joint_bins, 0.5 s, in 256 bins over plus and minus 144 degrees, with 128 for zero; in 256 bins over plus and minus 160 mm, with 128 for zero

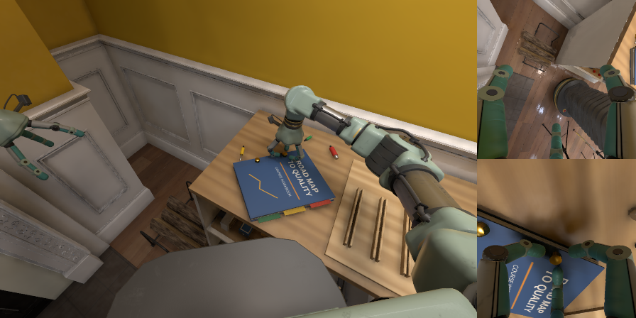R joints 65 34 -65 74 105 -115 161, 582 -258 24, 0 0 -100, 3 -100 0, 39, tips 0 -27 133, 24 14 132, -22 15 133. L joints 85 56 -79 55 -106 107 -107, 577 448 166, 11 -41 -91, 29 -86 42, 142, tips 0 82 147, 71 -41 147, -71 -41 147. Torso joints 355. Base. Head -9 49. Camera 104 -10 587, 65 -10 -75, -15 -99 0

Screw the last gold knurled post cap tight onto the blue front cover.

130 129 128 129 130 126 130 73 128 128 128 128 128 128 128 128 128 128 128 128 128 128 128 128 255 128 128 128 128 128 128 128 128 128 128 128 128 128 128 128
